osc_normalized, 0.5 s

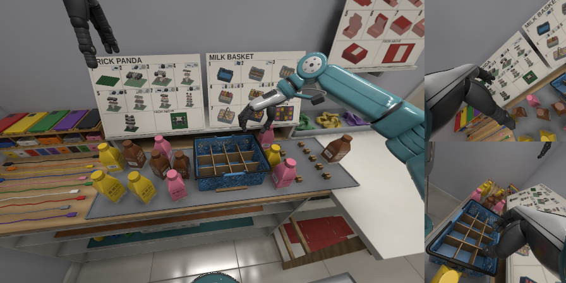R 520 -223 206, -9 13 -99, 22 97 10, 47, tips 15 16 124, 21 78 125, 4 77 125. L 542 148 442, 0 0 -100, -100 0 0, 96, tips 15 12 123, 21 -106 124, 4 -106 125. Camera 170 -14 513, 71 -13 -69, -18 -98 0

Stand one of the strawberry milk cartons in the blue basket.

[0.134, -0.176, -0.016, -0.062, 0.003, -0.531, 0.03, 0.000, 0.000, 0.000, 0.000, 0.000, 0.000, 0.000, 0.000, 0.000, 0.000, 0.000, 0.000, 0.000, 0.000, 0.000, -1.00, 0.000, 0.000, 0.000, 0.000, 0.000, 0.000, 0.000, 0.000, 0.000]
